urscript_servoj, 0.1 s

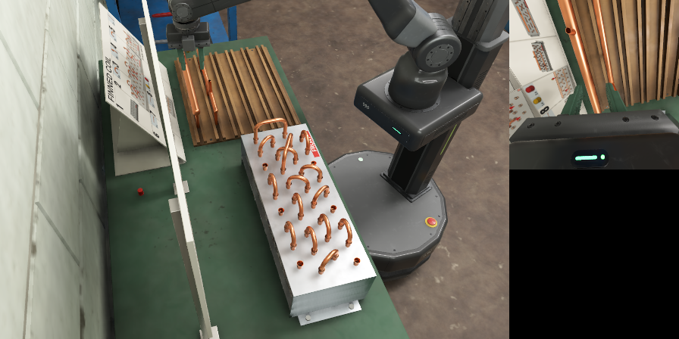R joints 30 54 52 0 74 -90, 591 -379 149, -1 0 -100, -87 50 1, 40. Torso joints 456. Base. Camera 1034 532 926, -37 -50 -78, -81 58 1
servoj([0.5190, 0.9389, 0.9149, -0.0008, 1.2943, -1.5657])
rq_move(162)
set_torso([0.456])
set_base([0.000, 0.000, 0.0000])

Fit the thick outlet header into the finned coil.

servoj([0.5553, 1.0023, 0.8521, -0.0004, 1.2863, -1.7274])
